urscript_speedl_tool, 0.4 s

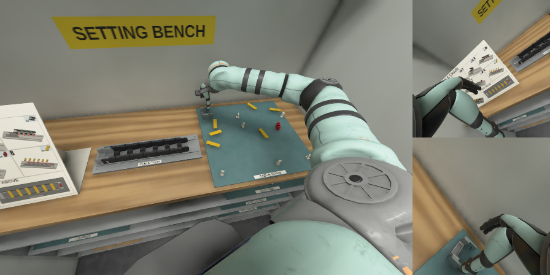R 15 446 561, 0 100 0, -31 0 95, 70, tips 13 -2 105, 17 81 106, 4 81 105. L -435 276 6, 0 100 -1, 49 -1 -87, 81, tips 13 10 103, 18 -89 104, 3 -90 105. Base. Head -29 47. Camera 541, 3 78 62, 100 -4 0

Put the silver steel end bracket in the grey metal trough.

speedl(in_tool([0.001, 0.000, 0.026, 0.00, 0.00, 0.00]), a=5) # right
rq_move(33) # right
set_thumb([0.000, 0.000, 0.000]) # right
set_index([0.000, 0.000, 0.000]) # right
set_middle([0.000, 0.000, 0.000]) # right
speedl(in_tool([0.000, 0.000, 0.000, 0.00, 0.00, 0.00]), a=5) # left
rq_move(0) # left
set_thumb([0.000, 0.000, 0.000]) # left
set_index([0.000, 0.000, 0.000]) # left
set_middle([0.000, 0.000, 0.000]) # left
set_base([0.000, 0.000, 0.000])
set_head([0.00, 0.00])
